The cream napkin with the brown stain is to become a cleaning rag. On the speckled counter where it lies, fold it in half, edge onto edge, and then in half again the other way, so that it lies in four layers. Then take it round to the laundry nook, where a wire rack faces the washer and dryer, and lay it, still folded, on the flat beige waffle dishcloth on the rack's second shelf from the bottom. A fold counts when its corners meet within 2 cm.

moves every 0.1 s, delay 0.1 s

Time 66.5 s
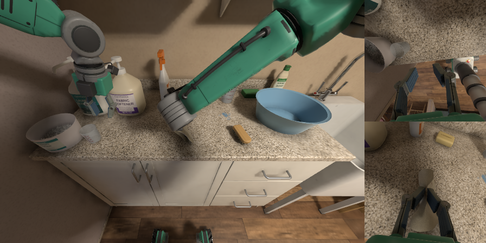C542 R501583345498572570600500503004e567491298 L438564330480598500598520499034e405469271 E500542

R525476499
R524484499500501500500
R523490499
R522492499500502500500e519497497
R523492499500503500500e519498497
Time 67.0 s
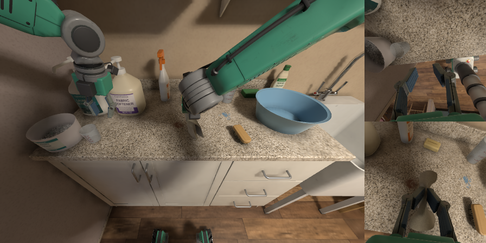C542 R513572345498572570600500502004e580482292 L438564330480598500598520499034e404469271 E500542

R523493498500504500500e516497496
R523493497500505500500e514497495
R522493497500506500500
R523494497500507500500
R523494497500508500500
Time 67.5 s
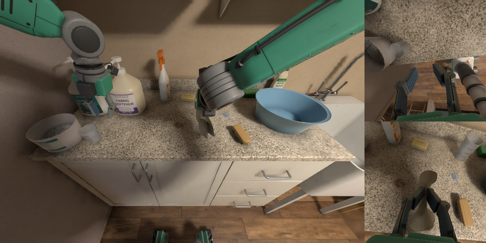C542 R525569345503572570600501495004e590480289 L438564330480598500598520499034e404469271 E500542

R523494496500508500500
R523494495500509500500e510499496
R523495495500510500500
R523495496500511500500
R523495495500511499500
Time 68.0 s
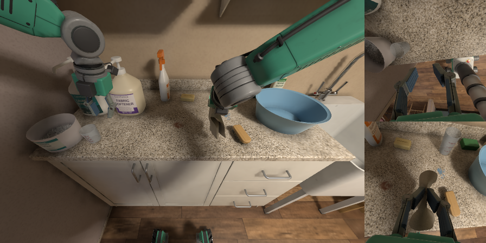C542 R537567343514572568598501479004e595478285 L438564330480598500598520499034e404469271 E500542

R523496494500512499500
R523496494500513500500e505500498
R524496494500514500500
R524497494500515500500
R523497494500515500500
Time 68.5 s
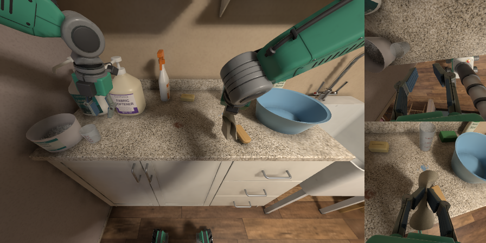C542 R550565340529572563590501457004e598476282 L438564330480598500598520499034e404469271 E500542

R522496493500516500500
R523497493500517500500e502501500
R523498492500517500500e503502502
R523498492499517500500e502502502
R523498492499518500500e500501501
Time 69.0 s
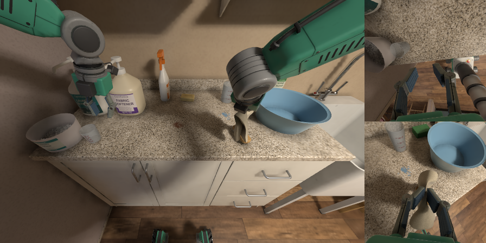C542 R562564337546572552574501432004e599475281 L438564330480598500598520499034e404469271 E500542

R524498491500519499500e500502501
R522498491500518499500e501502502
R513499494500511500500
R504499497500504500500
R500499499500501500500
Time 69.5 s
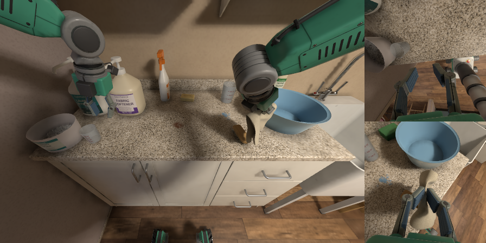C542 R573564334560572535550501414004e601475280 L438564330480598500598520499034e404469271 E500542

hold
hold
hold
hold
hold
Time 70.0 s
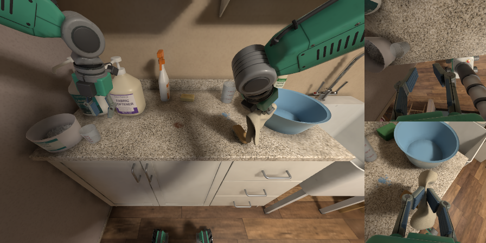C542 R573564334560572535550500413004e600475281 L438564330479598500598521499034e404469271 E500542

hold
hold
hold
hold
hold
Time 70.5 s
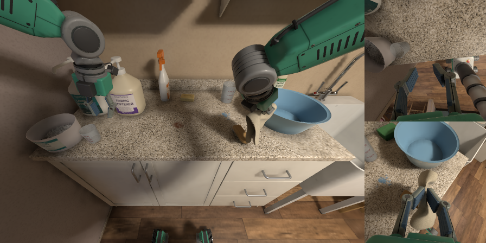C542 R573564334560572535550500413004e600475281 L438564330479598500598521499034e404469271 E500542

hold
hold
hold
hold
hold
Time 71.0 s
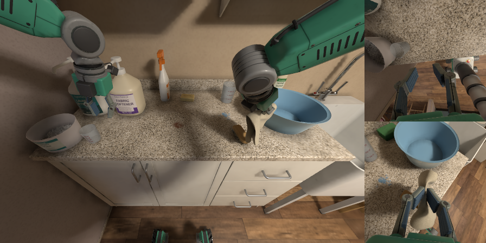C542 R573564334560572535550500413004e600475281 L438564330479598500598521499034e404469271 E500542

hold
hold
Le517493498
Le532486493
Le536486492
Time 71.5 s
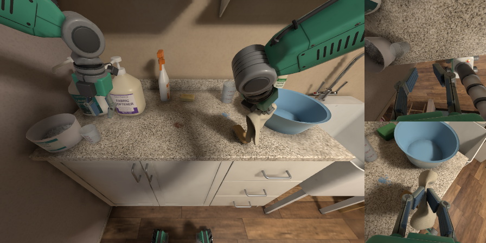C542 R573564334560572535550500413004e601475281 L438565330480598500598520499034e407467270 E500542

Le536489493
Le537491494
Le536493495
Le529496497
hold
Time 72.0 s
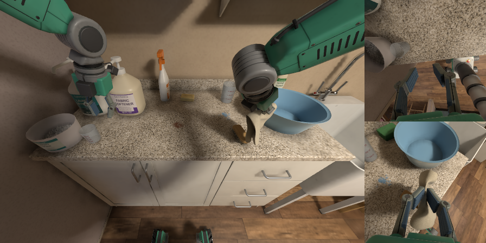C542 R573564334560572535550500413004e600475281 L438564330480598500598520499034e426460265 E500542

hold
hold
hold
hold
Re485490494
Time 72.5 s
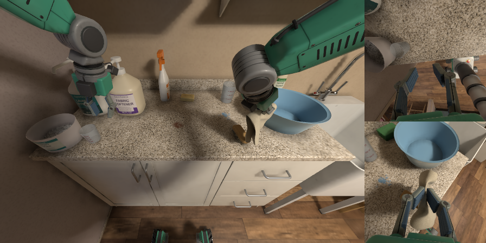C542 R573564334560572535550500413004e600475281 L438564330479598500598521499034e429460265 E500542

Re470480486
R499497498e464478483
Re462481483
Re460483483
Re459487484
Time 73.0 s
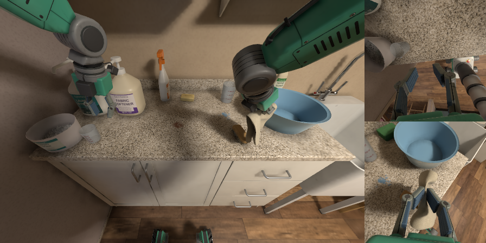C542 R573564334560572535550500413004e586466273 L438564330479598500598521499034e429460265 E500542

Re459490484
Re464494487
hold
hold
hold
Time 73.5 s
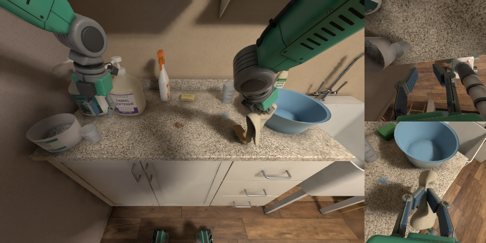C542 R573564334560572535550500413004e568461266 L438564330480598500598520499034e430460265 E500542

hold
hold
B499501503
B496503508
B492506514
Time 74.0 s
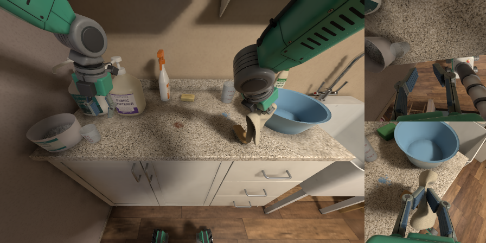C542 R573564334560572535550500413004e568461265 L438564330479598500598521499034e429460265 E500542

B489509521
B485511528
B482513535
B478515542
B475517547
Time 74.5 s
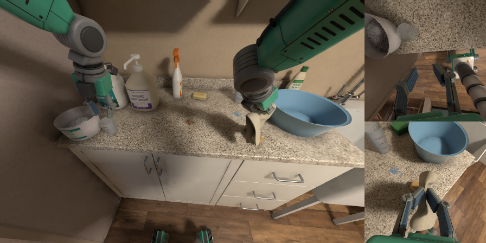C542 R572564333560572535550501413004e567461265 L438564330479598500598521499034e428460264 E500542

B472519552
B470521558
B467523563
B464524567
B461525571
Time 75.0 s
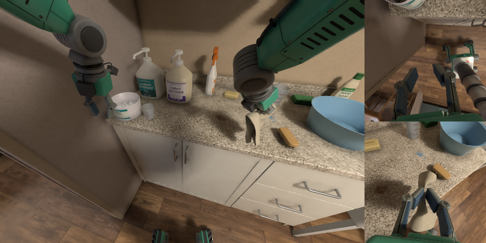C542 R573564333560572534549500413004e567461265 L438564330480598500598520499034e429460264 E500542

B460526574
B459527578
B457528580
B456529582
B455529583
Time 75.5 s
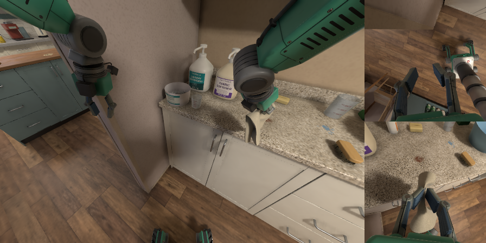C542 R573564333560572534549500413004e568461265 L438565330480598500598520499034e430460264 E500542

B455529584
B454530584
B454530584
B455529583
B456528582
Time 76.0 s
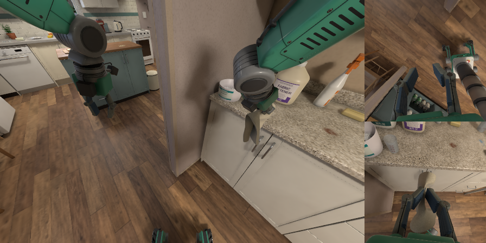C542 R573564333560572534549500413004e569461265 L438565330480598500598520499034e430460264 E500542

B457527580
B458527578
B461526574
B463525570
B465524566
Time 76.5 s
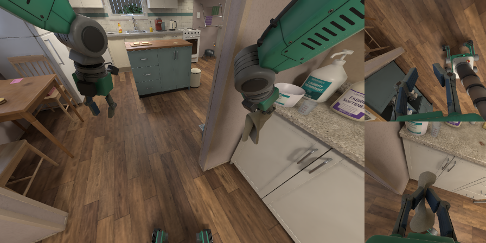C542 R573564334560572534549500413004e569461266 L439564330480598500598520499034e431460265 E500542

B467523562
B469521558
B472518552
B475516547
B479515541
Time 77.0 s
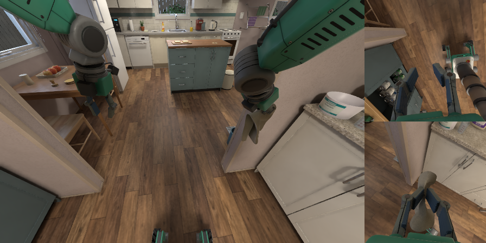C542 R573564334560572534549500413004e569461266 L439565330480598500598520499034e431460265 E500542

B482513534
B486510528
B489508521
B493506514
B496503507
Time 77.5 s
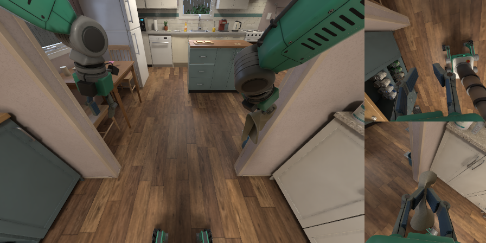C542 R573564334560572534549500413004e569461266 L439564330480598500598520499034e431460265 E500542

hold
hold
hold
hold
hold
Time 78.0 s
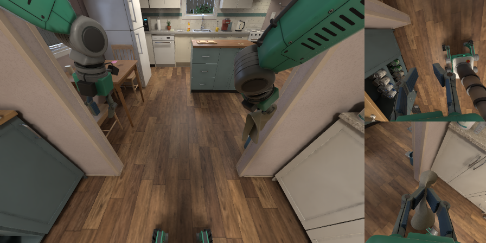C542 R573564334560572534549500413004e568461266 L438564330479598500598521499034e430460265 E500542

hold
hold
hold
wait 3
B502500500
B506500500
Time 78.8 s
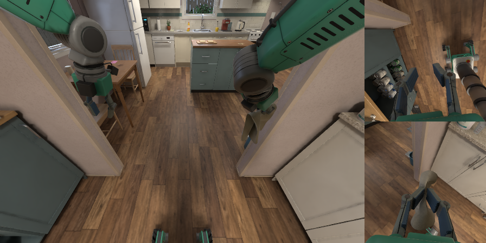C542 R573564334560572534549500413004e568461266 L438564330480598500598520499034e430460265 E500542

B511500500
B515500500
B520499500
B524499500
B529499500
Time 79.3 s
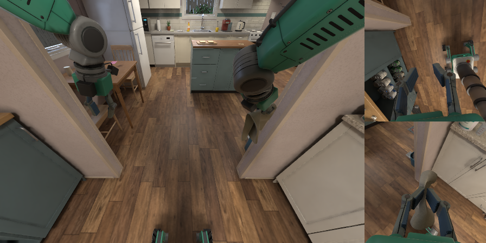C542 R573564334560572534549500413004e568461266 L438564330480598500598520499034e430460265 E500542

B533500500
B537500499
B540499499
B544499500
B548499500
